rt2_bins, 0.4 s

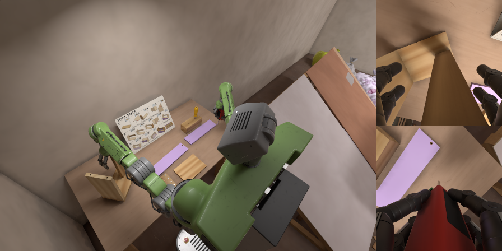R 465 -517 226, 1 -4 -100, -75 -66 2, 21, tips 19 -18 145, 18 19 146, -18 16 145, -18 -16 145. L 668 259 227, 0 1 -100, 26 -96 -1, 103, tips 18 59 147, 18 -59 147, -18 -59 147, -18 60 147. Base. Camera -35 359 1158, 47 -49 -74, -70 -71 3

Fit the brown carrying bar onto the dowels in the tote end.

0 128 128 128 128 128 128 243 128 128 128 128 128 127 128 128 128 128 128 128 128 128 128 128 128 128 0 128 136 128 128 119 128 128 119 128 128 137 128 128 128 128
